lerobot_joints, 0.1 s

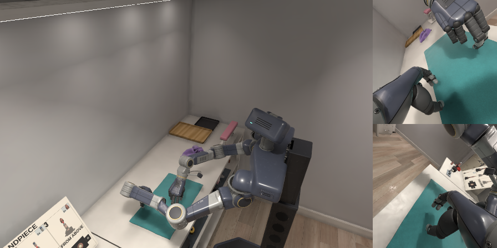R joints 3 60 -69 79 72 -65 -26, 427 154 54, 0 5 -100, 0 100 5, 46, tips 15 16 124, 24 77 125, 6 78 125, -10 40 66, -21 39 59. L joints 35 75 -75 40 108 -85 -88, 596 232 45, 1 -4 -100, -2 100 -4, 46, tips 15 -16 125, 23 -77 126, 6 -78 125, -10 -41 66, -22 -39 59. Torso joints 521. Base. Camera -35 1060 1179, 37 -78 -51, -90 -44 2
{"right_j1.pos": 3.4, "right_j2.pos": 60.1, "right_j3.pos": -69.3, "right_j4.pos": 78.6, "right_j5.pos": 72.4, "right_j6.pos": -65.1, "right_j7.pos": -25.9, "right_grip.pos": 48, "right_thumb_x.pos": 15.0, "right_thumb_y.pos": 16.3, "right_thumb_z.pos": 124.4, "right_index_x.pos": 23.7, "right_index_y.pos": 77.0, "right_index_z.pos": 125.1, "right_middle_x.pos": 6.1, "right_middle_y.pos": 77.5, "right_middle_z.pos": 125.1, "right_ring_x.pos": -10.0, "right_ring_y.pos": 40.4, "right_ring_z.pos": 65.8, "right_little_x.pos": -21.3, "right_little_y.pos": 39.0, "right_little_z.pos": 59.5, "left_j1.pos": 34.7, "left_j2.pos": 74.6, "left_j3.pos": -75.0, "left_j4.pos": 39.8, "left_j5.pos": 107.8, "left_j6.pos": -84.5, "left_j7.pos": -88.1, "left_grip.pos": 48, "left_thumb_x.pos": 14.9, "left_thumb_y.pos": -15.9, "left_thumb_z.pos": 124.5, "left_index_x.pos": 23.3, "left_index_y.pos": -76.8, "left_index_z.pos": 125.5, "left_middle_x.pos": 6.0, "left_middle_y.pos": -77.5, "left_middle_z.pos": 125.4, "left_ring_x.pos": -9.7, "left_ring_y.pos": -40.6, "left_ring_z.pos": 65.8, "left_little_x.pos": -21.7, "left_little_y.pos": -39.5, "left_little_z.pos": 59.4, "t1.pos": 520.7, "forward.pos": 0.0, "left.pos": 0.0, "turn_left.pos": 0.0}

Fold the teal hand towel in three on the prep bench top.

{"right_j1.pos": -2.6, "right_j2.pos": 61.9, "right_j3.pos": -70.8, "right_j4.pos": 76.1, "right_j5.pos": 70.5, "right_j6.pos": -63.4, "right_j7.pos": -20.9, "right_grip.pos": 48, "right_thumb_x.pos": 15.2, "right_thumb_y.pos": 16.5, "right_thumb_z.pos": 124.4, "right_index_x.pos": 23.7, "right_index_y.pos": 77.1, "right_index_z.pos": 125.1, "right_middle_x.pos": 6.1, "right_middle_y.pos": 77.6, "right_middle_z.pos": 125.0, "right_ring_x.pos": -10.1, "right_ring_y.pos": 40.6, "right_ring_z.pos": 65.7, "right_little_x.pos": -21.5, "right_little_y.pos": 39.5, "right_little_z.pos": 59.2, "left_j1.pos": 33.4, "left_j2.pos": 74.4, "left_j3.pos": -75.8, "left_j4.pos": 41.4, "left_j5.pos": 106.6, "left_j6.pos": -83.8, "left_j7.pos": -86.8, "left_grip.pos": 48, "left_thumb_x.pos": 14.8, "left_thumb_y.pos": -16.2, "left_thumb_z.pos": 124.5, "left_index_x.pos": 23.3, "left_index_y.pos": -76.9, "left_index_z.pos": 125.5, "left_middle_x.pos": 6.0, "left_middle_y.pos": -77.6, "left_middle_z.pos": 125.3, "left_ring_x.pos": -9.7, "left_ring_y.pos": -40.6, "left_ring_z.pos": 65.7, "left_little_x.pos": -21.5, "left_little_y.pos": -39.5, "left_little_z.pos": 59.1, "t1.pos": 521.3, "forward.pos": 0.0, "left.pos": 0.1, "turn_left.pos": 0.0}
